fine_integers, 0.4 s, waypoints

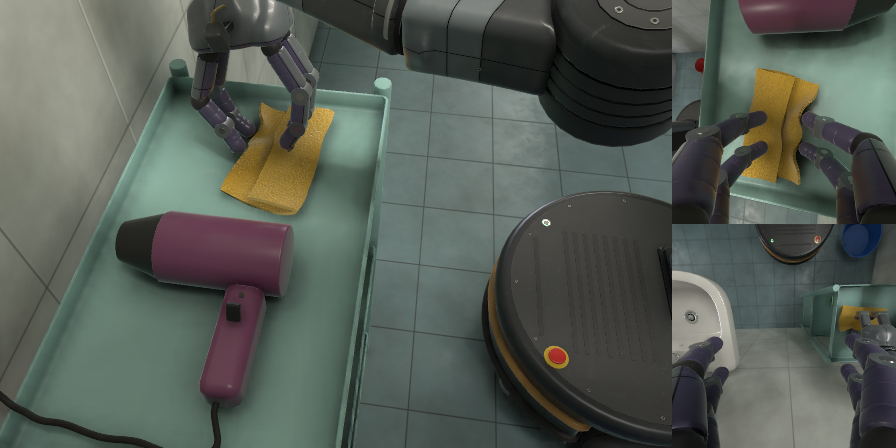R 680 -91 1123, 0 0 -100, 0 100 0, 151, tips 22 -87 176, 22 87 176, -22 87 176, -22 -87 176. L 703 199 843, -19 31 -93, 98 5 -18, 43, tips 22 31 176, 22 -31 176, -22 -31 176, -22 31 176. Camera 538 698 1356, 9 -58 -81, -99 -15 -1
67993,-9116,112267,5,-31408,-12,15130,2211,-8742,17600,2211,8723,17606,-2211,8723,17606,-2211,-8722,17606,70271,19878,84350,-19390,-19896,-1326,4290,2186,3135,17612,2211,-3074,17617,-2211,-3070,17615,-2211,3063,17622

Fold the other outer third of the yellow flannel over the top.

67978,-9084,112284,8,-31414,-2,15130,2211,-8739,17601,2211,8718,17607,-2211,8718,17607,-2211,-8719,17607,70027,20211,84848,-20856,-20245,428,4281,2186,3144,17609,2211,-3086,17611,-2211,-3083,17609,-2211,3078,17622
